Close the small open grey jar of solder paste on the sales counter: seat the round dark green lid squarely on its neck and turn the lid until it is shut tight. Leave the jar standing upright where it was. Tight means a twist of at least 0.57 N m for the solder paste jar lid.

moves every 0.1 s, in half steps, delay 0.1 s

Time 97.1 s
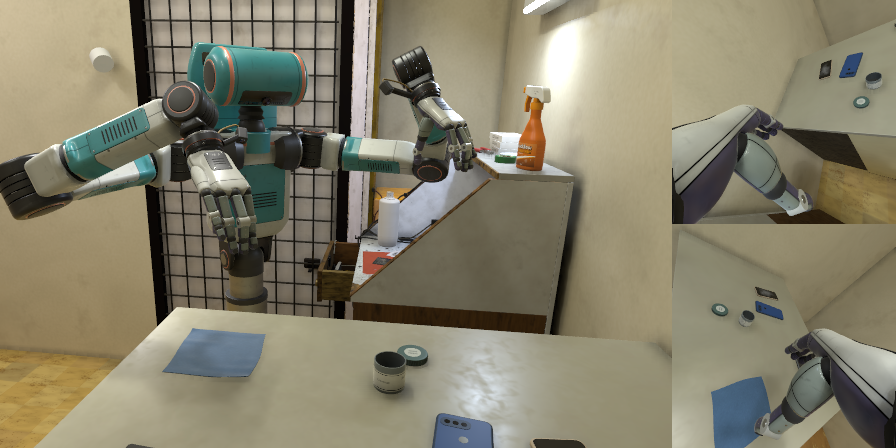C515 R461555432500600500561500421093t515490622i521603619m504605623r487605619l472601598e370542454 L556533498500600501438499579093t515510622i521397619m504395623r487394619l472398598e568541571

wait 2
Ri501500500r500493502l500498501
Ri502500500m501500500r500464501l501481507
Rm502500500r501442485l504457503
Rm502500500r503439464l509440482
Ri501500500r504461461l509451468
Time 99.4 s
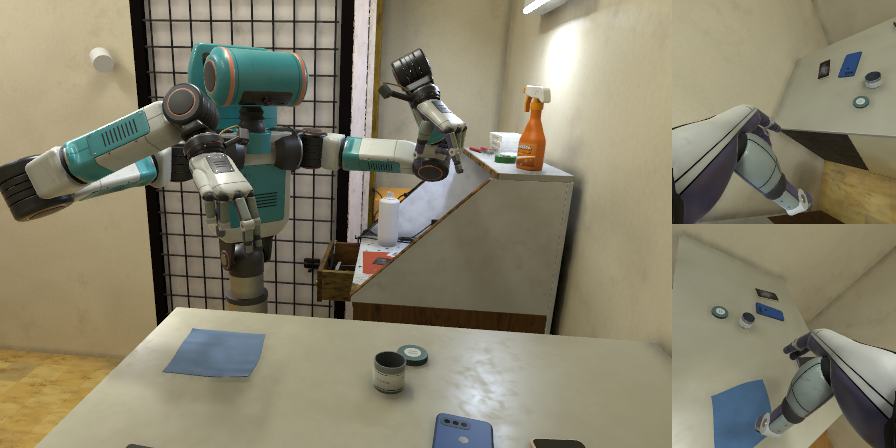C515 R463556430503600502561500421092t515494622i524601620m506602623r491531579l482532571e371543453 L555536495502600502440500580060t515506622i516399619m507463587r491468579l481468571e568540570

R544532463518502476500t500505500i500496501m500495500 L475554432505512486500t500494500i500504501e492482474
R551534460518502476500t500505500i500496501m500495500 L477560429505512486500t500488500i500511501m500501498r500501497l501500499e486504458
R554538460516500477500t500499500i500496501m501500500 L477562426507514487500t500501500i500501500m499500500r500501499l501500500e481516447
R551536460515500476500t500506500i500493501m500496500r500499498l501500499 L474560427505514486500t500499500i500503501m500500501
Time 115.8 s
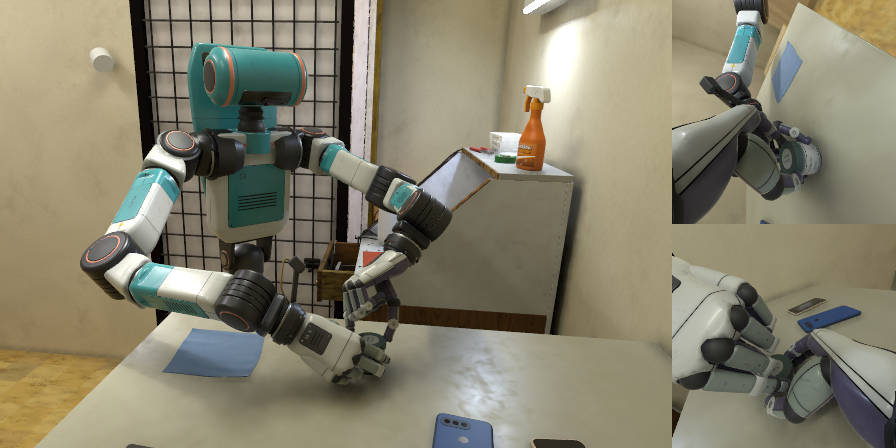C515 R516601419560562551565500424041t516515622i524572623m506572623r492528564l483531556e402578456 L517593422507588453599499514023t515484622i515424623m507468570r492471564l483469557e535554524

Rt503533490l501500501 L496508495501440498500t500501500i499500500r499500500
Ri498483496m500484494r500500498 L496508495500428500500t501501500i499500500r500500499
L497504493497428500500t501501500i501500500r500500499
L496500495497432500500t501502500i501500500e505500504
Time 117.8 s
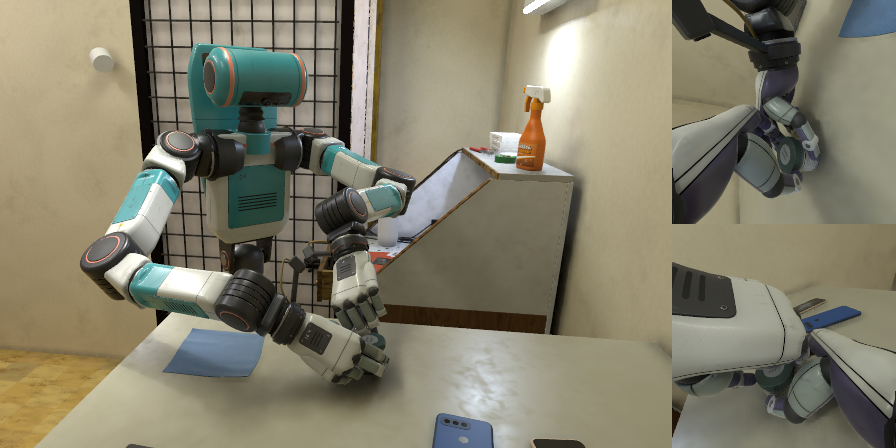C515 R516601419560562551565500424040t515516622i523571623m506571622r492529564l483531557e402578456 L516594421545588488527499596026t515483622i515418623m507464587r492468578l482468570e535554524

L499500502500518500500t501488497i502522498m500502496r500501496l501501496
L501502506501550498500t501482496i502523497m500502496l502501496
L503502510500572500500m500502496r500501496l502501496
L502502511500576500500t501481496i503522497m500502496r500501496l502500496
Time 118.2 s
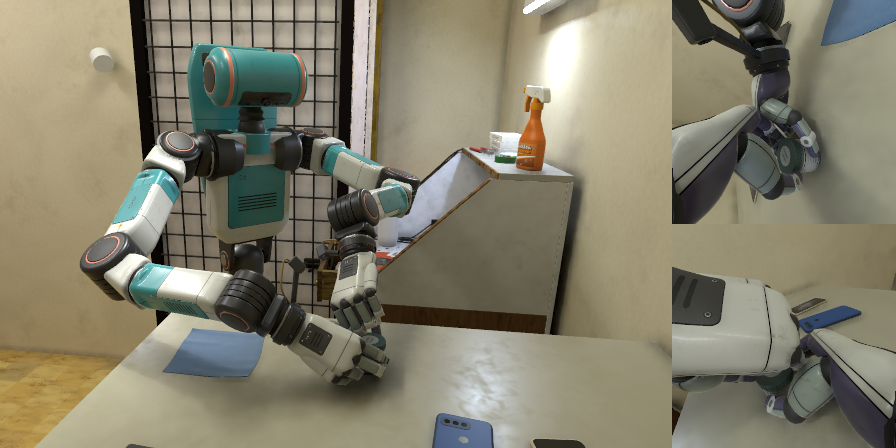C515 R517601419559562552565500424040t516516623i523570622m506571622r492529564l483531557e402578456 L516595421542588477550498587025t515484622i514422623m507466583r492469575l483469566e538555527

L503502510500574500500m500502496r500501496l501501496e516488512
L502502504502572501500m500501496r500501496l501501496e501490498
Rt501533489i499485497m500486495 L505500504502570501500m500501496r500501496l500500497e480504483
L506502505502572501500m500501496r500501496e461506469
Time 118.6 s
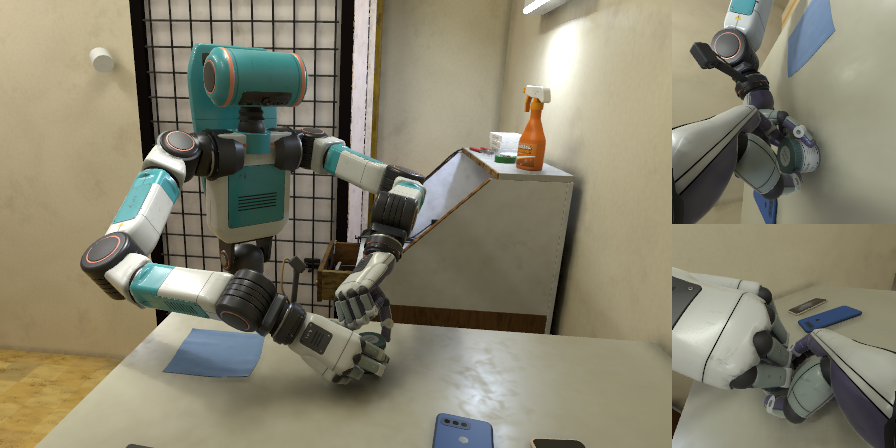C515 R516601419560562551565500424040t516516623i523570623m506571622r492529564l483531557e402579456 L517595421524588459588498548024t515484622i515422623m507468578r492471571l484470561e541553530

R498496499 L505500504500564500500m500501496r500501496l500500498
L500500503500538500500m500500496r500501496l500500498
L500500503500512500500
hold
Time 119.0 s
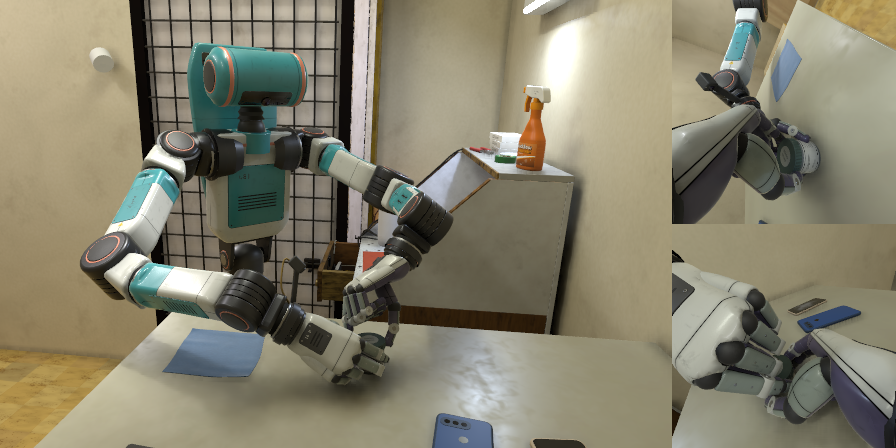C515 R516601419560562551565500424040t515516622i524570623m507571622r492529564l483531557e402578456 L517595421506588453599499512023t515484622i515423623m507468573r492472567l483470558e533553523

Lt502480496m500499498r500500497l501499499
Lt501487498i501514499m500500499r500500498l500499500
Lt500497500i500503500m500500501r500500501l500500501
L500500503500488500500t500501500i500499500r500500501l500501501
L498500499501462498500m500500501
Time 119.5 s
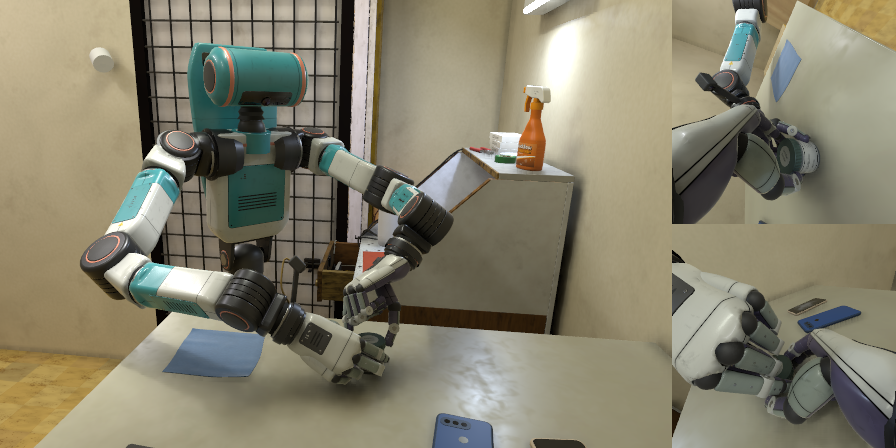C515 R516601419560562551565500424040t515516622i525570623m507571622r492529564l483531557e402578456 L517595421507588453599499512024t514484622i514422623m507468572r492472565l483469557e533553523

L497498498501438498500t501501500i501500500
L494496498498430499500t500502500
Rt505532490 L494498498497430500500t500503500i500499500
L495498496499432502500t500502500e505500504
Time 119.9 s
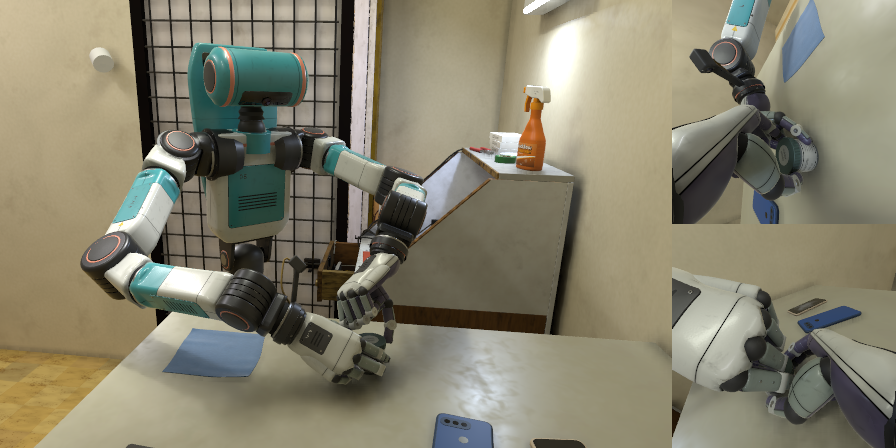C515 R516601419559562551565500424040t514517622i525571623m507572622r492529564l483531557e403578456 L517595421525588460586498550027t514486622i515419623m507468573r492472566l483470557e541553529

L496498495499428502500e487510491
L495498494499422502500
L494494495498422499500
L497496498498448499500
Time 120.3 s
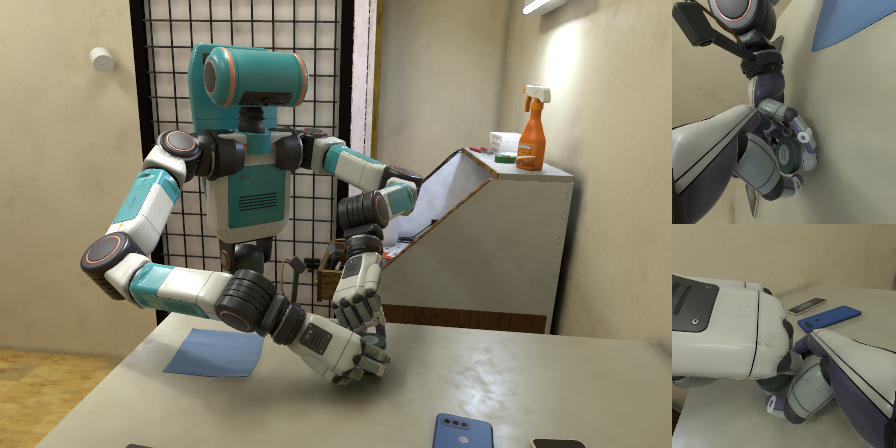C515 R516601419559562552565500424040t515516622i525571623m507571622r492529564l483531557e402578456 L516595421541589479547499588029t514487622i515418623m507468573r492472566l483470557e539553527

L501500498498480499500i500499500m500499507r500500503l500500504
L504500501t501500500m500498509r499497506l500499508
Lm499497509r499498507l500499507
Lm499497508
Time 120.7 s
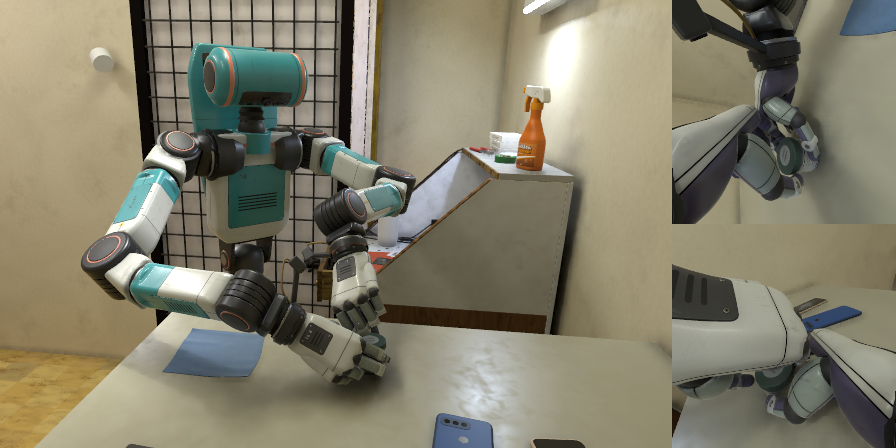C515 R517601419559562552565500424040t515516622i525571623m507571622r492529564l483531557e403578456 L517594421546588488526500597030t514487622i515417623m507467578r492471569l483470561e535553524

Lm500499503r500500504l500498506
R497498500 L499500502m500499503r500499503
L498502499m500499502r500499503l500499505
R498500499
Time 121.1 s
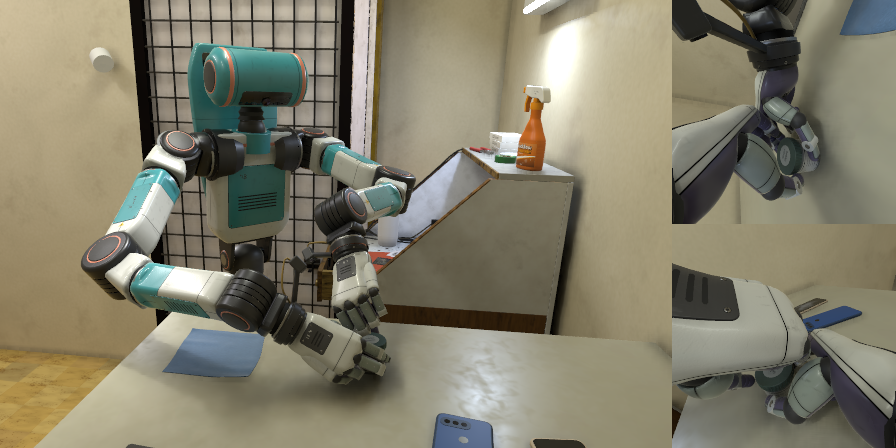C515 R516601419559562552565500424040t515516622i525571623m507571622r492529564l483531557e403578456 L516594421546588488526500597031t515488622i515417623m507465584r492470576l483468568e535553524

hold
Ll500499501
hold
L499498502t500497500i500504500
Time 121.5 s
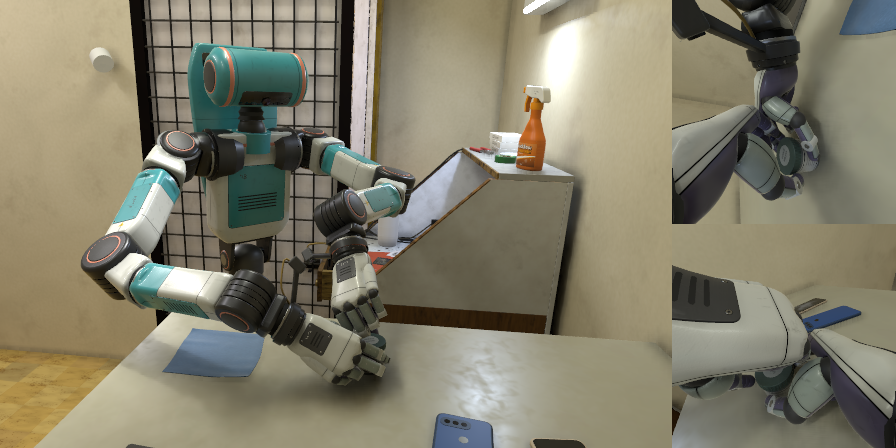C515 R516601419559562552565500424040t515516622i525571623m507571622r492529564l483531557e403578456 L516595420546588488526500597032t515488622i515417623m506464586r491469578l482468570e535554524

Lt500494500i500508500
L499498502502502501500t500491500i500511500l500500501
Lt500494500i500501500
L500498500500502500500t501496499i501507500r500500499l501500500
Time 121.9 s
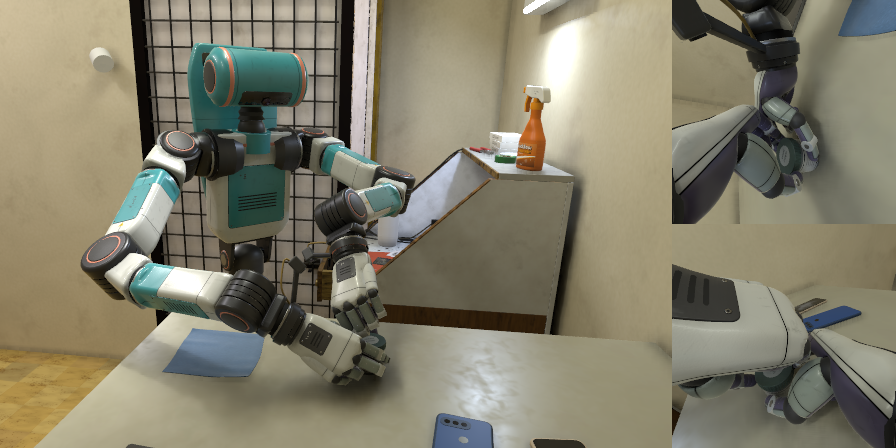C515 R516601419559562552565500424040t515516622i525571623m507571622r492529564l483531557e403578456 L516595421545588488527499596027t515484622i515421623m506464586r491469578l482468570e535553524

Lt501489498i502515499m500501496r500501496l501501497
Rt505533490 L500500503500518500500t501482496i502523497m500502496l501501496
L500502507500550500500i502521497m500502496r500501496l501501496
L503504510500572500500t500480495i502522497m500502496r500501496l502501496
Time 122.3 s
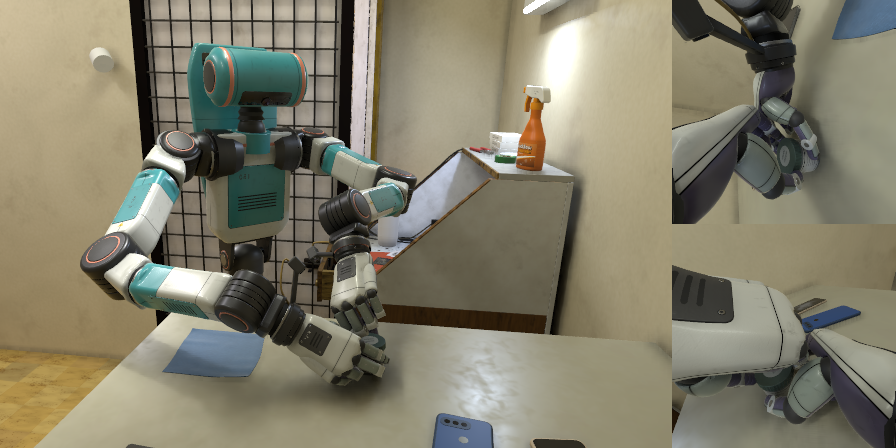C515 R516601418560562551565500424040t516516622i525571623m507571622r492529564l483531557e403578456 L516595420544588483538499593025t516484622i515423623m506465583r492470575l483469567e536554525

L503502510500574500500m500502496r500501496l502500496
Rt502533490m499487496 L503502507500572500500m500501496r500501496l501500496e515490511
R500496497 L502502504502570501500t501481496m500501496r500501496l501501496e501492498
R498496499 L505500504500570500500m500501496r500501496l500500497e480506483
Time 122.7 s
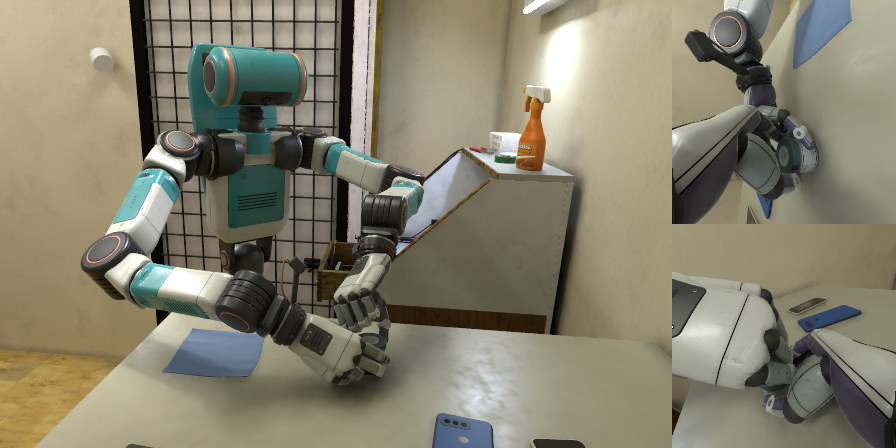C515 R516601419560562551565500424040t517516622i524571623m507571622r492529564l483531557e403578456 L517595421529588463580498559023t515483622i514422623m507467578r492471571l484469562e542553530

L505502504500572500500m500501496r500501496l500500497e461508469
L503502502500566500500t500481496m500501496r500501496
L500502503500540500500
L500500503m500500497r500500497l500499499
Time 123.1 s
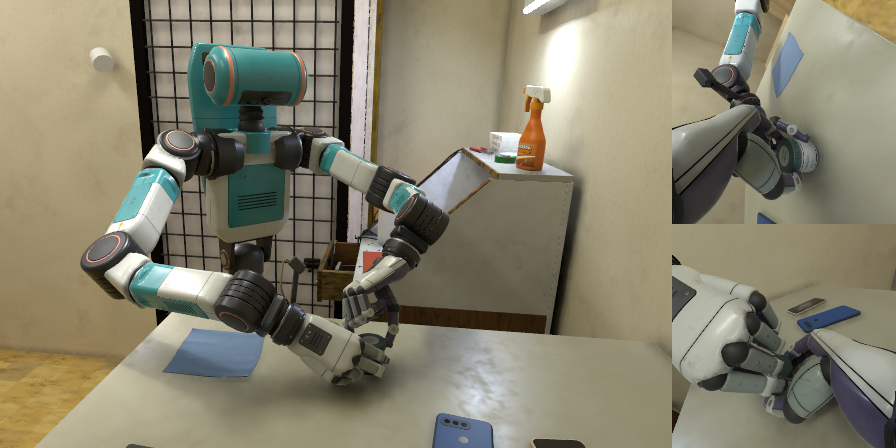C515 R516601419560562551565500424040t517516622i524571623m506571622r492529564l483531557e403578456 L517595421508588453599499515023t516483622i514423623m507468573r492472567l483469558e535554524

hold
hold
L499502502500500500500t499486497i502515498
L499500502500494500500t500496500i501504500r500501500
L497500500500468500500t500501500i500499500m500500501r500500501
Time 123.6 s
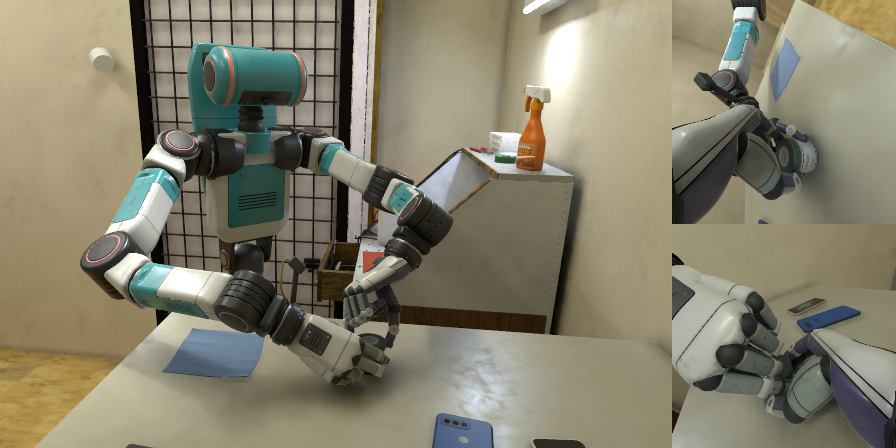C515 R516601419560562551565500424040t517516622i524571623m506571622r492529564l483531557e403578456 L517595421507588453599499513023t516484622i514423623m507468571r492472565l483469557e533553523

L496500499501442498500
L494498498500432500500t501501500i499500500
L494496498499432502500i499500500
L494498498499432502500t501503500i500498500e508492506
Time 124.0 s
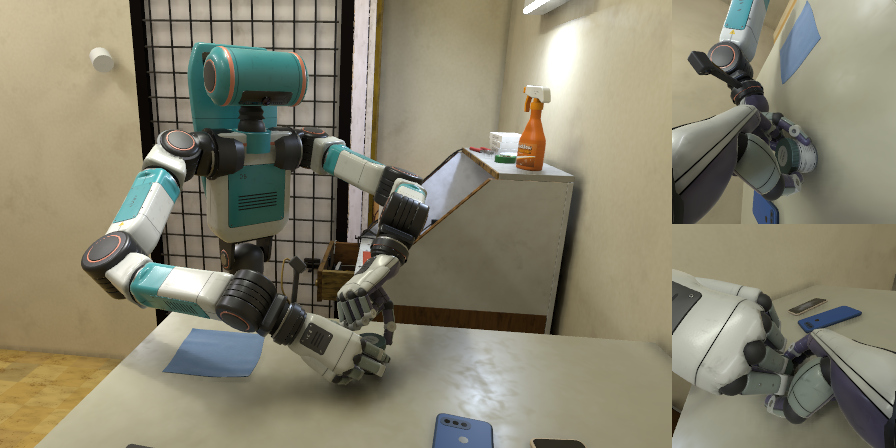C515 R517601419559562552565500424040t516516622i524571623m507571623r492529564l483531557e403578456 L517595421524588460588498548026t515485622i514420623m507468572r492472566l483469557e541554529

L495498496499432502500e492504494
L495498494499426502500t500501500e478504479
L496498492500418500500i500499500
R500498500 L497496493498438499500
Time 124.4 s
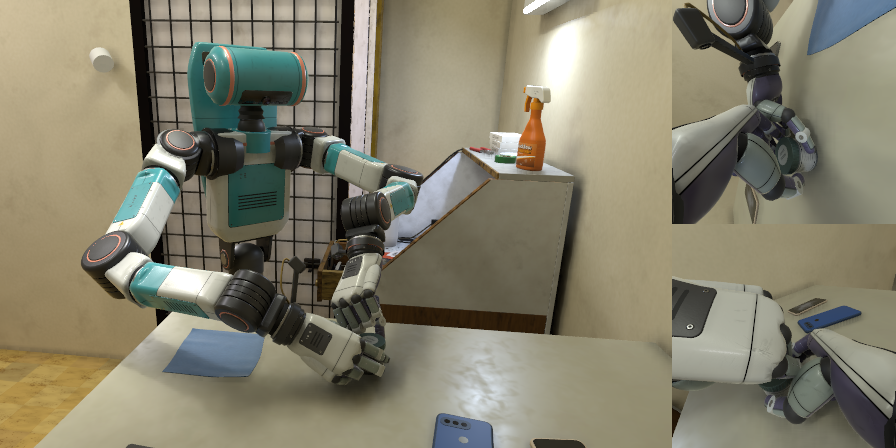C515 R516601419559562552565500424040t516516622i524571623m506571623r492529564l483531557e403578456 L516595421540588477552499586029t516488622i514418623m507468572r492472567l483469557e540553528

L500496497498472499500m500500501l500501501
Lm500498507r500499505l499500502
Lt499500500m500498509r500499506l499500505
Li501499500m500497510r499497510l499499510
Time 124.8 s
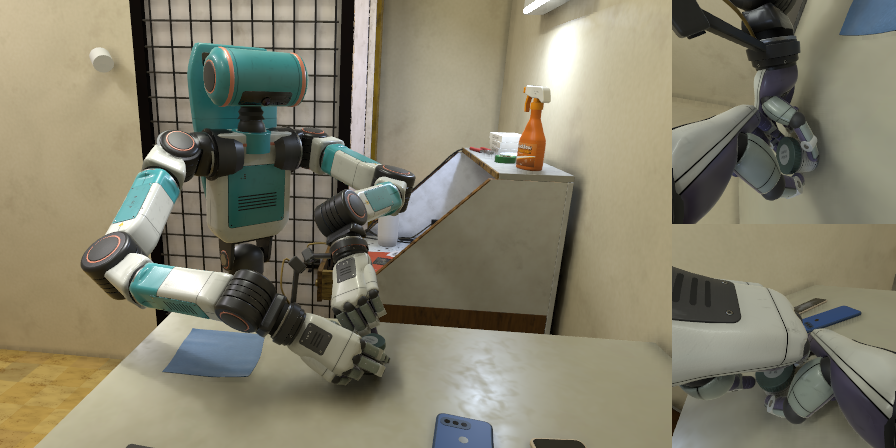C515 R516601419559562552565500424040t516516622i524571623m506571623r492529564l483531557e403578456 L516595421545588488526500597030t516487622i514417623m507468574r492472568l483469558e535553524

Lt499497500i501502500m499497509l500499512
Lt500493500i501506500
Rt502533490 L499498502500502500500t500490500i500509500r500499502l500499504
Lt500495500i500511500m500499501
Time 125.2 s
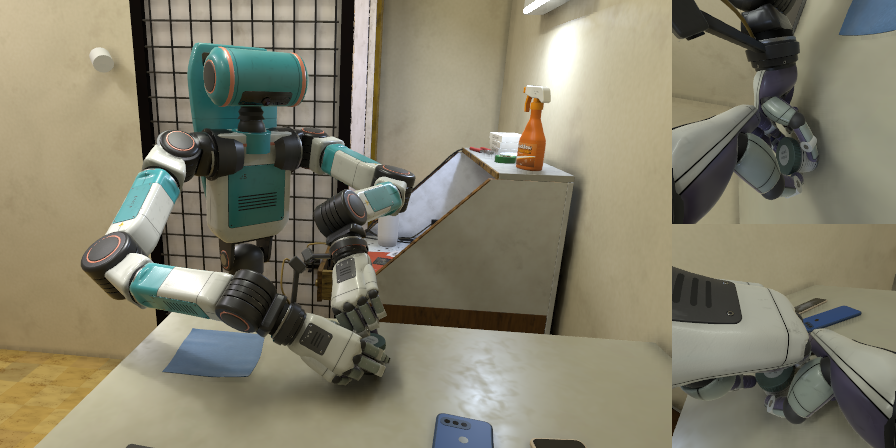C515 R516601419559562552565500424040t516516622i524571623m506571623r492529564l483531557e403578456 L516595421546588488526499597028t515485622i515419623m506465586r491469578l482468569e535553524

L499498502500502500500t500498499i500506500r500500499
L500500500500504500500t501490498i501513500m501501497r500501496l501500497
L500500503500524500500t501482496i502520498m500502496l501501496
L503502507500554500500m500502496r500501496l502501496
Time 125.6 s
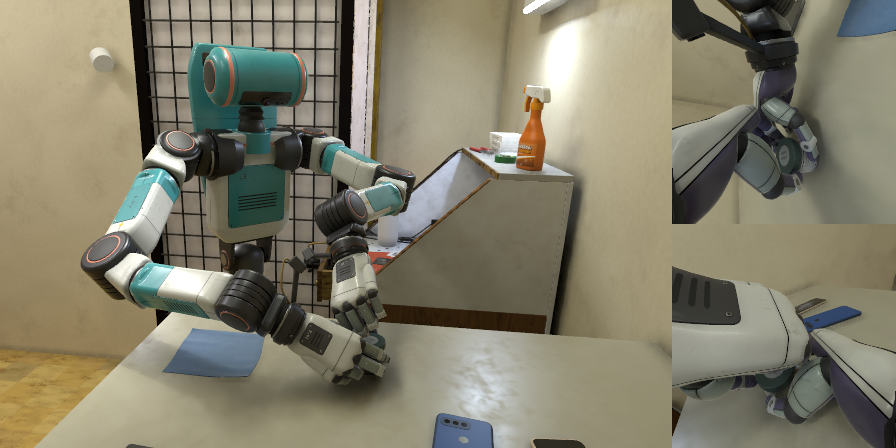C515 R516601419559562551565500424040t515516622i524571623m506571623r492529564l483531557e403578456 L516595420545588487528499596026t515484622i515421623m506464586r491469578l482468570e535553524

L503504510500572500500m500502496r500501496l502501496e535498530
L504502508500572500500t500482496m500502496r500501496l501500496e525492520
L504502505502570501500m500501496r500501496l501501496
L504502505502568501500m500501496r500501496l501501496
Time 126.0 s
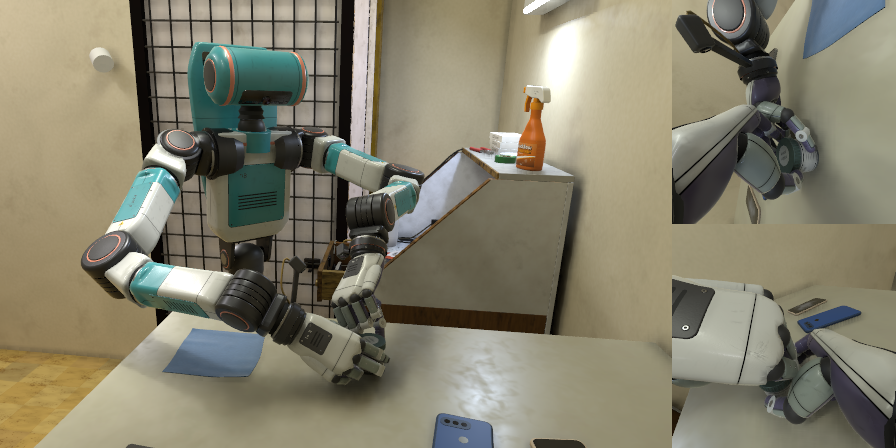C515 R516601419560562551565500424040t515516622i524571623m506571622r492529564l483531557e403578456 L517595421535588468568499573024t516483622i514422623m506467581r492470573l483469564e542552530

L504500505500570500500t499483496m500501496r500501496l501500496
L504500505500572500500m500501496r500501496l500500497
L503502502500564500500m500501496r500501496
L503500502500538500500m500500496r500500496l500500498e470486473
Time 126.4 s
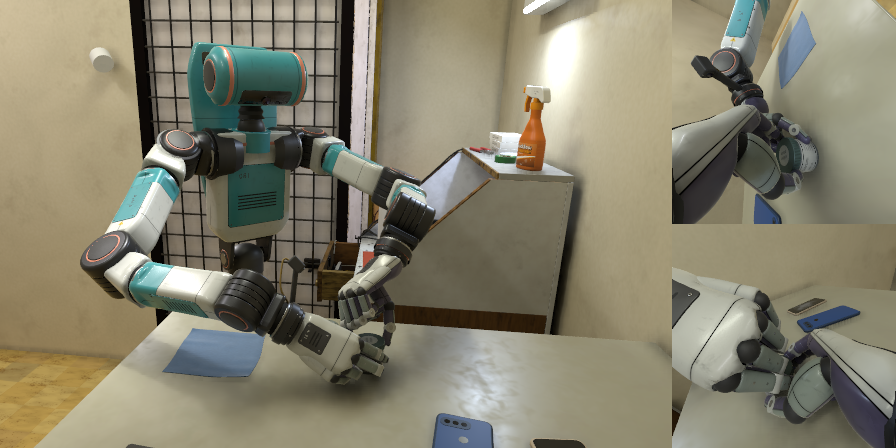C515 R516601419560562551565500424040t516516622i524570623m506571622r492529564l483531557e402578456 L517595421514588455596499529023t516483622i514422623m507468576r492471569l484469559e537555526

Le493488490
Lt499482496m500500497r500500497
L499500502
Rt503539485i497482495m499485495 Lt499488498i502512499m500500499r500500498
